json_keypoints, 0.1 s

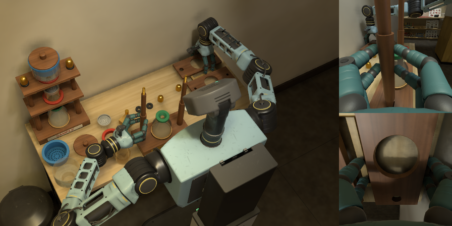R 586 -357 23, 0 0 -100, 100 0 0, 98, tips 18 -57 132, 19 57 131, -19 56 131, -19 -57 131. L 330 81 171, 17 -99 0, -98 -17 -2, 19, tips 20 3 128, 19 -32 132, -19 -31 132, -19 4 127. Camera -500 546 1671, 46 -32 -83, -50 -87 6
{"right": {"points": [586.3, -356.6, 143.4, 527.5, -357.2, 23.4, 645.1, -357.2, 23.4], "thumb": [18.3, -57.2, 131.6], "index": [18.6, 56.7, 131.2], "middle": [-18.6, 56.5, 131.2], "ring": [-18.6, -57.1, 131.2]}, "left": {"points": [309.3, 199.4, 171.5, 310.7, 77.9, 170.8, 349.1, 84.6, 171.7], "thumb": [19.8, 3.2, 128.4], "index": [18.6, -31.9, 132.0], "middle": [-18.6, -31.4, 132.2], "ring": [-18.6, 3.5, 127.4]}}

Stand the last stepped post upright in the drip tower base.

{"right": {"points": [587.1, -356.5, 143.2, 528.1, -357.1, 23.2, 646.0, -357.2, 23.2], "thumb": [18.3, -57.3, 131.6], "index": [18.6, 57.0, 131.1], "middle": [-18.6, 56.8, 131.2], "ring": [-18.6, -57.4, 131.1]}, "left": {"points": [310.3, 200.3, 155.7, 319.2, 80.0, 154.5, 342.9, 84.2, 154.9], "thumb": [19.5, -3.8, 125.0], "index": [18.6, -19.0, 129.7], "middle": [-18.6, -17.0, 129.6], "ring": [-18.6, -7.4, 121.4]}}
